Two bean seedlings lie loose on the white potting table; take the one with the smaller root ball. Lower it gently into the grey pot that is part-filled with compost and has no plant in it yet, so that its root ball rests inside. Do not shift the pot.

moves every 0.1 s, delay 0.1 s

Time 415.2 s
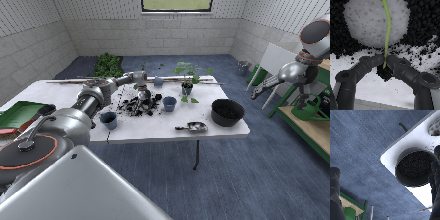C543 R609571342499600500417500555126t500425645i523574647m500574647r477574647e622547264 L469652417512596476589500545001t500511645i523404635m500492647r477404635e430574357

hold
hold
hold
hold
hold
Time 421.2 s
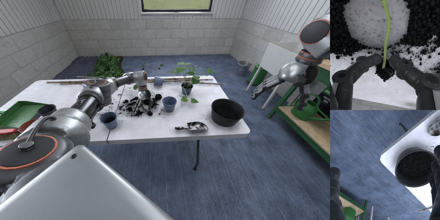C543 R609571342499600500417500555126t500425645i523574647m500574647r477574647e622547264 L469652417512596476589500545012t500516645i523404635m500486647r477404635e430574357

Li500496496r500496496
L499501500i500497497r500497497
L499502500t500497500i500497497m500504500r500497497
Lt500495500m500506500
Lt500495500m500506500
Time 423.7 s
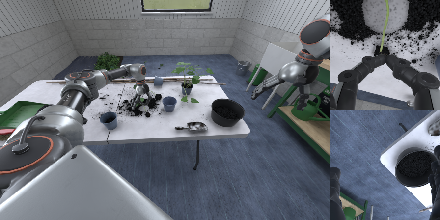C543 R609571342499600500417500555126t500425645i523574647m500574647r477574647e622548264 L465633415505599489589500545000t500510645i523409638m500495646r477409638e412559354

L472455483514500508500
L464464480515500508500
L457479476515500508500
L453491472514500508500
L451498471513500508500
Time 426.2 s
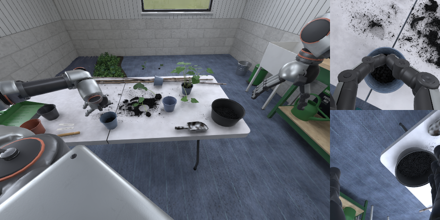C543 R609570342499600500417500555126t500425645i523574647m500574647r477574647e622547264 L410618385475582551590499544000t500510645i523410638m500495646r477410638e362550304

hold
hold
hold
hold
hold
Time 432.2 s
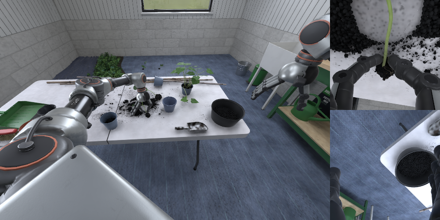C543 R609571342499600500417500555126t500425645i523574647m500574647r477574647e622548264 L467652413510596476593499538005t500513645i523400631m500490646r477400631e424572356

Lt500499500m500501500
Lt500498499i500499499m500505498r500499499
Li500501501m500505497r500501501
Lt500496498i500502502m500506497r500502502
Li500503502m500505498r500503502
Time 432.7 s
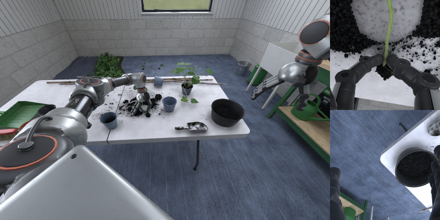C543 R609571342499600500417500555126t500425645i523574647m500574647r477574647e622548264 L467652413510596476593499538002t500511645i523401632m500492646r477401632e424572356

hold
Li500502501r500502501
Li500504503r500504503
L500498500500500501500i500505504r500505504
L500494499502500502500
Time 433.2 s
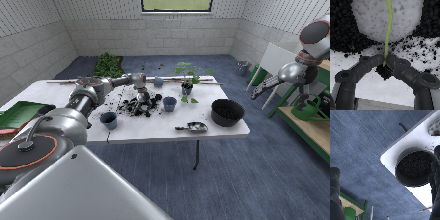C543 R609571342499600500417500555126t500425645i523574647m500574647r477574647e622548264 L467652413510596476593499538001t500511645i523405635m500491646r477405635e424572356

L501491498507500503500
L502490496512500505500i500501500
L502490494516500506500i500499499r500499499
L502491494518500507500i500500499
L503491495519500507500
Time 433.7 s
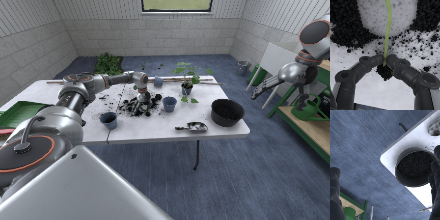C543 R609571342499600500417500555126t500425645i523574647m500574647r477574647e622548264 L467648411503600493593500538001t500510645i523409638m500491646r477409638e415566354

L503491495519500508500i500501501r500501501
L502491494518500508500
L502492494518500508500
L503493494518500508500t500497499r500499499e500491501
L502493495518500508500
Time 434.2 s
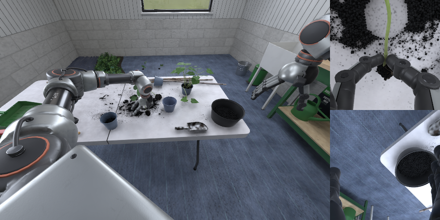C543 R609571342499600500417500555126t500425645i523574647m500574647r477574647e622548264 L468643409489595529593499538001t500510645i523409638m500491646r477409638e407560352

L502494495515500507500
L502496496511500505500r500501500
L501497498507500503500
L500499500503499502500
L500500500
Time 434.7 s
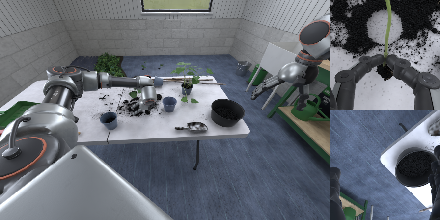C543 R609571342499600500417500555126t500425645i523574647m500574647r477574647e622548264 L469640407480583552593499537001t500511645i523409639m500492646r477409638e408558353

hold
hold
hold
hold
hold
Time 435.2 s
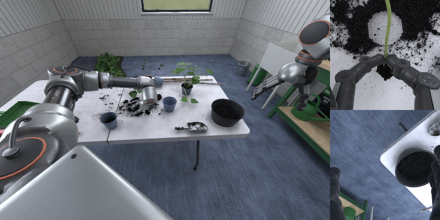C543 R609571342500600500417500555126t500425645i523574647m500574647r477574647e622548264 L469640407478582552592500538001t500511645i523409639m500492646r477409638e409558353

hold
hold
hold
L499488500
L496475499
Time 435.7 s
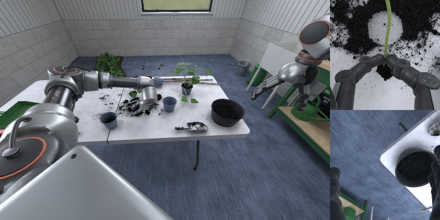C543 R609571342499600500417500555126t500425645i523574647m500574647r477574647e622548264 L469640407478582552592500538001t500511645i523409639m500492646r477409638e409558353

L491464497
L483458494
L472460489
L462467486
L453479483500500500500
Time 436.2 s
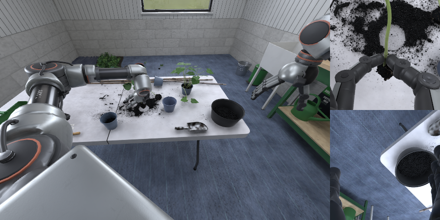C543 R609571342499600500417500555126t500425645i523574647m500574647r477574647e622548264 L459619403479582553593500538001t500511645i523410639m500492646r477409638e392551343

L448490480
L448497480
L448500481
L451503481e466504452
L454504482e471506454
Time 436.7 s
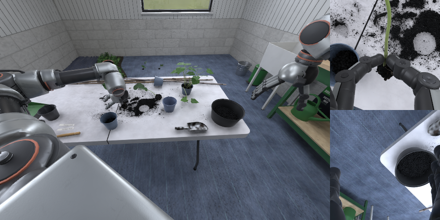C543 R609571342499600500417500555126t500425645i523574647m500574647r477574647e622548264 L433615394479582553593499538001t500511645i523410639m500492646r477409638e373552324

L461507485e478507460
L468509488e484503468
L474509491
L480509492
L489505495
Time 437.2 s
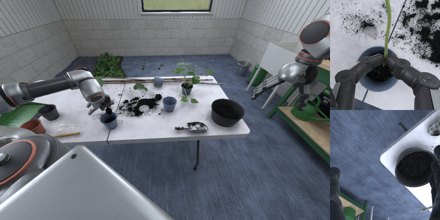C543 R609571342499600500417500555126t500425645i523574647m500574647r477574647e622548264 L413619386479582553593499538001t500511645i523410639m500492646r477409638e362554304

L496502498
hold
hold
hold
hold
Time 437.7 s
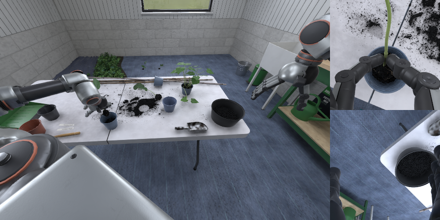C543 R609571342499600500417500555126t500425645i523574647m500574647r477574647e622548264 L409620385479582553593500538001t500511645i523410639m500492646r477409638e361554301

hold
L500509501
L500518501
L500521500
L500522500
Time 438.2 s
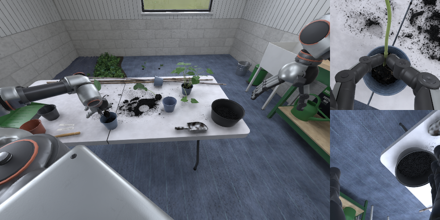C543 R609571342500600500417500555126t500425645i523574647m500574647r477574647e622548264 L409626385479582553593500538001t500511645i523410639m500492646r477409638e361553303

L500520500
L500517500
L500514499
L500510500e502503503
L500508500e500504501
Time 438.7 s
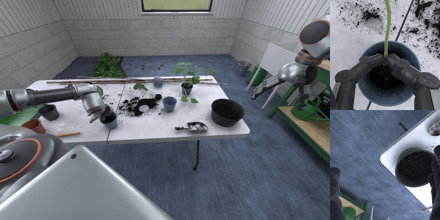C543 R609571342500600500417500555126t500425645i523574647m500574647r477574647e622548264 L409635385479582553593500538001t500511645i523410639m500492646r477409638e363553306

L501507500
hold
L500501500
hold
hold
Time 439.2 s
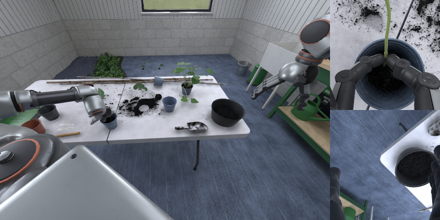C543 R609571342499600500417500555126t500425645i523574647m500574647r477574647e622547264 L410637385479582553593500538001t500511645i523410639m500492646r477409638e363554307

hold
Lt500498499m500503499
Lt500499500m500501500
Lt500501500m500499500
Lt500502500m500499500
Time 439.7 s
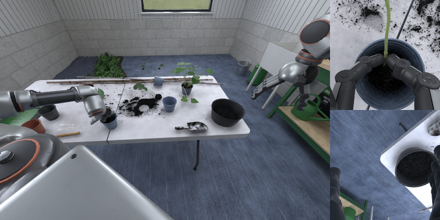C543 R609571342499600500417500555126t500425645i523574647m500574647r477574647e622547264 L410637385479582553593500538002t500511645i523410639m500491647r477409638e363554307

Lt500503500m500498500
Lt500503500m500497500
Li500494496r500494496
Li500491493m500498500r500492494
L501497499t500503500i500491493m500497500r500492494
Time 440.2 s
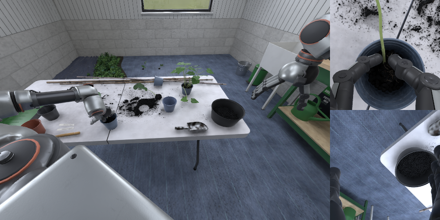C543 R609571342499600500417500555126t500425645i523574647m500574647r477574647e622547264 L410637385479582553593500538008t500514645i523408638m500488647r477408637e363554307

L502488496t500505500i500494495m500494500r500494495
L502479494t500503500i500496496m500497500r500496497
L502474493t500507500m500493500r500497498
L504471494t500503500m500497500
L504467494t500508500m500493500
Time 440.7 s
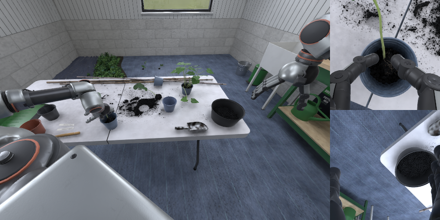C543 R609571342499600500417500555126t500425645i523574647m500574647r477574647e622547264 L411627382479582553593500538020t500520645i523399630m500482647r477398629e361553302

L504465494t500503500m500498500e496502489
L504464492t500507500i500499500m500493500e498503491
L503466491t500503500m500497500e497503491
L502471493t500507500m500493500
L502478496t500511500m500489500
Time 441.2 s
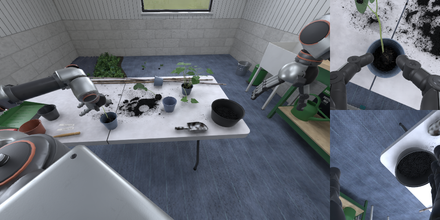C543 R609571342499600500417500555126t500425645i523574647m500574647r477574647e622548264 L413610379479582553593499538033t500526645i523397629m500475647r477398630e359554297

L500489498t500516500m500485500
hold
hold
hold
hold
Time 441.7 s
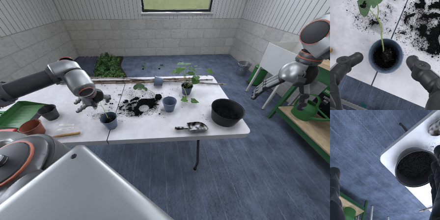C543 R609571342499600500417500555126t500425645i523574647m500574647r477574647e622547264 L413604377479582553593500538063t500541645i523397629m500460647r477398630e359554296

hold
hold
hold
hold
hold
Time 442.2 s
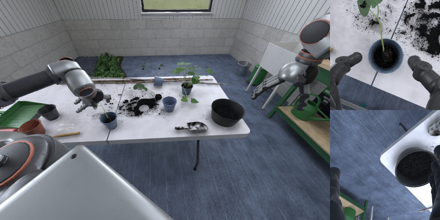C543 R609571342499600500417500555126t500425645i523574647m500574647r477574647e622547264 L413604377479582553593500538065t500543645i523397629m500460647r477398630e359554296

hold
hold
hold
hold
hold
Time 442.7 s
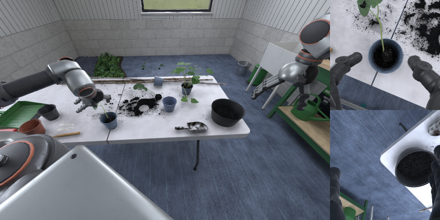C543 R609571342499600500417500555126t500425645i523574647m500574647r477574647e622547264 L413604377479582553593500538065t500543645i523397629m500460647r477398630e359554296

hold
hold
hold
hold
hold
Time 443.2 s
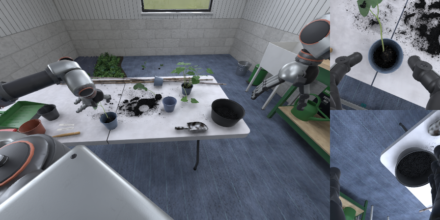C543 R609571342499600500417500555126t500425645i523574647m500574647r477574647e622547264 L413604377479582553593500538065t500543645i523397629m500460647r477398630e359554296

hold
hold
hold
hold
hold
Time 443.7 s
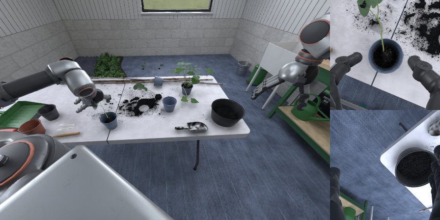C543 R609571342499600500417500555126t500425645i523574647m500574647r477574647e622547264 L413604377479582553593500538065t500543645i523397629m500460647r477398630e359554296

hold
hold
hold
hold
hold
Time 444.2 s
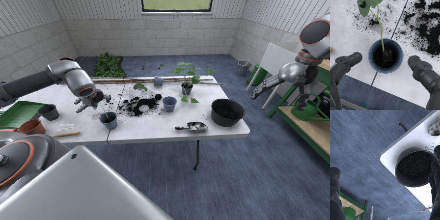C543 R609571342499600500417500555126t500425645i523574647m500574647r477574647e622547264 L413604377479582553593500538065t500543645i523397629m500460647r477398630e359554296

hold
hold
hold
hold
hold
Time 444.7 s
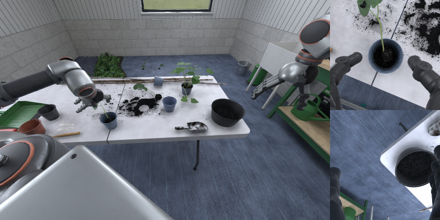C543 R609571342499600500417500555126t500425645i523574647m500574647r477574647e622547264 L413604377479582553593500538065t500543645i523397629m500460647r477398630e359554296

hold
hold
hold
hold
hold
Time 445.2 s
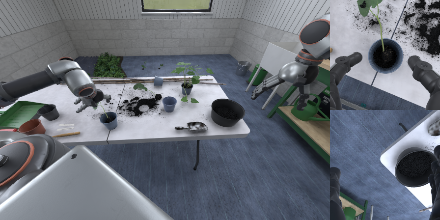C543 R609571342499600500417500555126t500425645i523574647m500574647r477574647e622547264 L413604377479582553593500538065t500543645i523397629m500460647r477398630e359554296

hold
hold
hold
hold
hold
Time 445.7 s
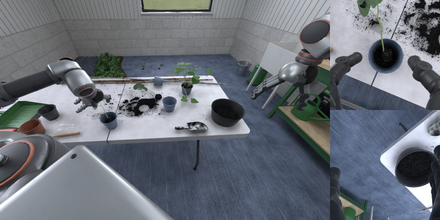C543 R609571342499600500417500555126t500425645i523574647m500574647r477574647e622547264 L413604377479582553593500538065t500543645i523397629m500460647r477398630e359554296

hold
hold
hold
hold
hold
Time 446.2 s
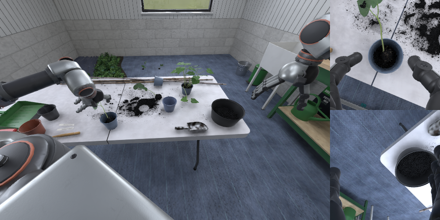C543 R609571342499600500417500555126t500425645i523574647m500574647r477574647e622547264 L413604377479582553593500538065t500543645i523397629m500460647r477398630e359554296

hold
hold
hold
hold
hold
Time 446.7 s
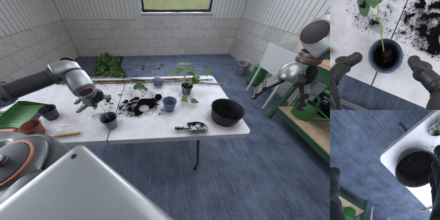C543 R609571342499600500417500555126t500425645i523574647m500574647r477574647e622547264 L413604377479582553593500538065t500543645i523397629m500460647r477398630e359554296

hold
hold
hold
hold
hold
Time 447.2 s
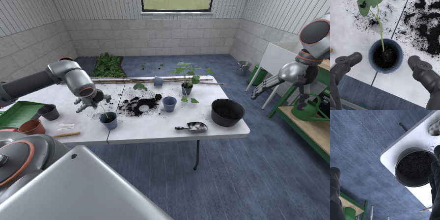C543 R609571342499600500417500555126t500425645i523574647m500574647r477574647e622547264 L413604377479582553593500538065t500543645i523397629m500460647r477398630e359554296

hold
hold
hold
hold
hold
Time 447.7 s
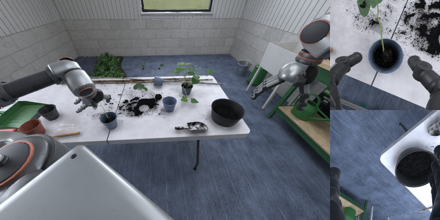C543 R609571342499600500417500555126t500425645i523574647m500574647r477574647e622547264 L413604377479582553593500538065t500543645i523397629m500460647r477398630e359554296

done
